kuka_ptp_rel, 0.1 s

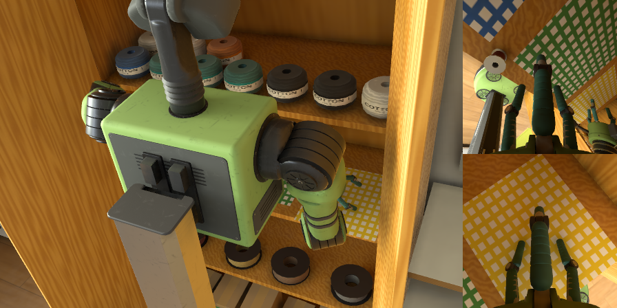R joints 16 -1 -31 66 -33 -65 45, 540 -148 26, 55 -36 -75, -17 -93 33, 72. L joints 61 49 -104 95 -131 43 -37, 476 214 67, 30 -13 -94, 92 -20 32, 63. Torso joints 945. Camera -535 -449 1073, 67 43 -61, 45 -88 -13

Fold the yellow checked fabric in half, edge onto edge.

R: PTP_REL {A1 -1.25, A2 -0.13, A3 -0.49, A4 1.52, A5 -0.56, A6 -0.74, A7 -0.06}
R: GRIP(72.4)
L: PTP_REL {A1 -0.01, A2 0.02, A3 0.01, A4 0.06, A5 -0.06, A6 0.03, A7 0.05}
